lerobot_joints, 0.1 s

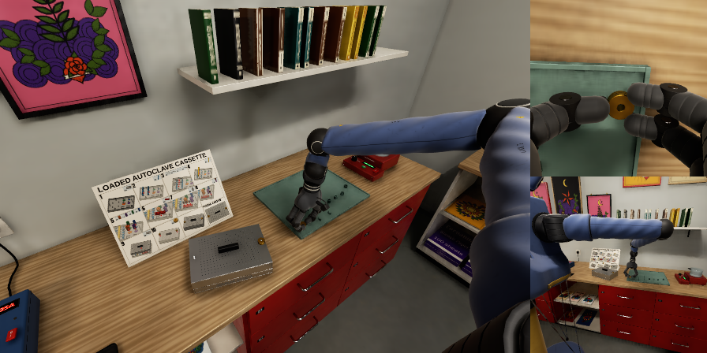R joints 94 64 -112 105 -69 1 30, 676 -458 39, -1 9 -100, -18 98 9, 13, tips 0 -19 158, 15 17 161, -15 16 160. Torso joints 786. Base. Camera 136 -46 758, 74 -34 -59, -42 -91 0
{"j1.pos": 94.3, "j2.pos": 63.7, "j3.pos": -112.5, "j4.pos": 105.4, "j5.pos": -68.7, "j6.pos": 0.9, "j7.pos": 30.1, "grip.pos": 9, "thumb_x.pos": 0.0, "thumb_y.pos": -19.4, "thumb_z.pos": 158.2, "index_x.pos": 15.2, "index_y.pos": 16.7, "index_z.pos": 160.6, "middle_x.pos": -15.2, "middle_y.pos": 16.3, "middle_z.pos": 160.0, "t1.pos": 786.1, "forward.pos": 0.0, "left.pos": 0.0, "turn_left.pos": 0.0}

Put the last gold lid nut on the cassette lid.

{"j1.pos": 98.6, "j2.pos": 62.1, "j3.pos": -113.4, "j4.pos": 107.5, "j5.pos": -71.8, "j6.pos": 3.2, "j7.pos": 25.9, "grip.pos": 0, "thumb_x.pos": 0.0, "thumb_y.pos": -14.2, "thumb_z.pos": 156.1, "index_x.pos": 15.2, "index_y.pos": 10.9, "index_z.pos": 158.0, "middle_x.pos": -15.2, "middle_y.pos": 11.7, "middle_z.pos": 157.8, "t1.pos": 787.3, "forward.pos": 0.1, "left.pos": 0.0, "turn_left.pos": 0.0}
